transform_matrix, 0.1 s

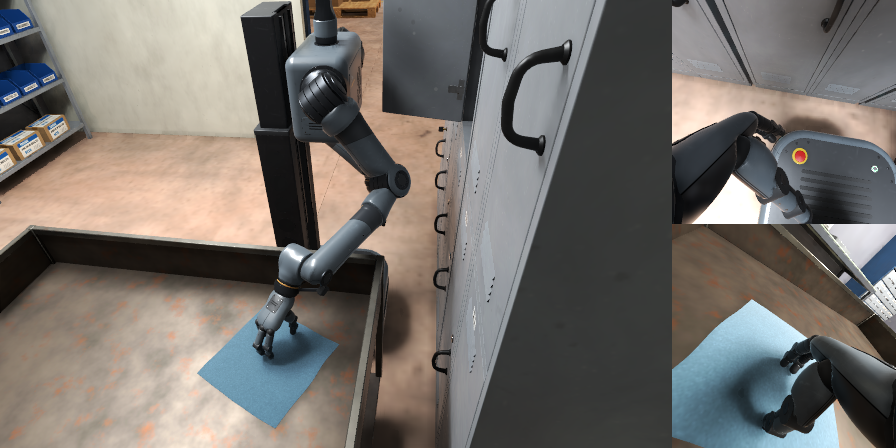R 12 -587 613, -1 -2 -100, -50 -87 2, 71, tips 17 3 123, 27 90 124, 6 90 124, -13 40 67. L 153 178 442, -32 -65 -69, -65 -38 66, 96, tips 17 13 122, 29 -106 123, 6 -107 125, -18 -107 121. Camera 328 -1198 1501, -18 77 -62, 98 19 -6
right matrix: 0.865 -0.501 -0.008 0.012 -0.501 -0.865 -0.018 -0.587 0.002 0.019 -1.000 0.613; gripper: 0.071; thumb: 0.017 0.003 0.123; index: 0.027 0.090 0.124; middle: 0.006 0.090 0.124; ring: -0.013 0.040 0.067
left matrix: 0.688 -0.653 -0.317 0.153 -0.659 -0.379 -0.649 0.178 0.304 0.655 -0.692 0.442; gripper: 0.096; thumb: 0.017 0.013 0.122; index: 0.029 -0.106 0.123; middle: 0.006 -0.107 0.125; ring: -0.018 -0.107 0.121

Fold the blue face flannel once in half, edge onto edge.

right matrix: 0.866 -0.500 -0.010 0.013 -0.500 -0.866 -0.019 -0.587 0.001 0.022 -1.000 0.610; gripper: 0.069; thumb: 0.017 0.000 0.123; index: 0.027 0.085 0.125; middle: 0.006 0.085 0.124
left matrix: 0.688 -0.653 -0.317 0.153 -0.659 -0.380 -0.649 0.178 0.304 0.655 -0.692 0.442
